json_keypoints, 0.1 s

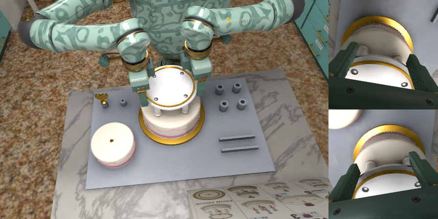R 433 -241 182, 0 0 -100, -100 8 0, 80. L 445 -74 183, 1 1 -100, 100 -7 1, 80. Base. Camera 895 -255 784, -53 9 -84, 26 96 -6
{"right": {"points": [433.1, -240.6, 302.2, 483.0, -245.3, 182.2, 383.1, -237.1, 182.1]}, "left": {"points": [444.4, -74.8, 302.6, 495.2, -77.0, 182.9, 395.2, -70.0, 182.3]}, "base": [0.0, 0.0, 0.000]}

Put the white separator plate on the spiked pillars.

{"right": {"points": [432.6, -241.0, 301.6, 482.1, -244.9, 181.6, 382.9, -236.3, 181.6]}, "left": {"points": [443.4, -75.2, 303.1, 493.6, -78.7, 183.3, 394.3, -71.1, 182.8]}}
